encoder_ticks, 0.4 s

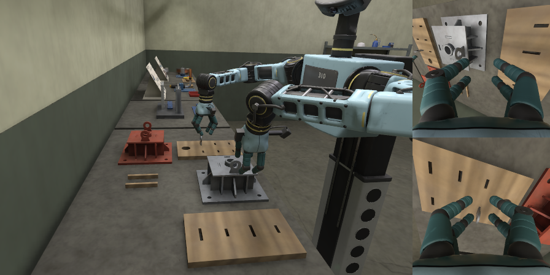R joints 68 69 -75 110 81 -86 24, 441 -305 105, 1 2 -100, 96 27 1, 28, tips 19 -22 131, 19 22 131, -19 21 131, -19 -22 131. L joints 101 72 -103 124 109 -67 -43, 391 171 180, -1 -44 -90, 1 90 -44, 40, tips 19 28 131, 19 -28 131, -19 -28 131, -19 28 132. Torso joints 735. Base. Camera 607 815 498, -14 -93 -35, -99 14 3
2819,2836,1200,3302,2973,1066,2322,28,19,-22,131,19,22,131,-19,21,131,-19,-22,131,3196,2868,881,3463,3287,1290,1558,40,19,28,131,19,-28,131,-19,-28,131,-19,28,132,735,0,0,2048

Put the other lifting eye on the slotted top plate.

2785,2899,1211,3205,2979,1103,2348,28,19,-23,131,19,22,131,-19,22,131,-19,-22,131,3196,2868,881,3462,3286,1290,1558,40,19,28,131,19,-28,131,-19,-28,131,-19,28,132,735,0,0,2048
